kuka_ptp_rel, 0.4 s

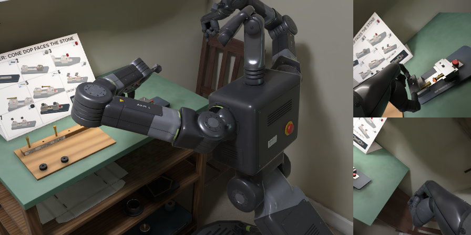R joints 122 56 -65 117 -92 105 -122, 431 -234 254, 0 -1 -100, 100 0 0, 0, tips 22 44 80, 18 48 125, 6 44 75, -10 40 66, -22 38 59. L joints 128 49 -111 123 68 -71 77, 497 170 71, 2 3 -100, -100 3 -2, 27, tips 16 -18 107, 16 -76 108, 6 -45 62, -10 -43 56, -22 -42 51. Torso joints 180. Camera -457 897 810, 57 -61 -55, -72 -69 2

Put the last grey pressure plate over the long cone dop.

L: PTP_REL {A1 -0.20, A2 0.41, A3 -0.15, A4 -0.15, A5 -0.24, A6 0.28, A7 -0.43}
L: GRIP(12.1)
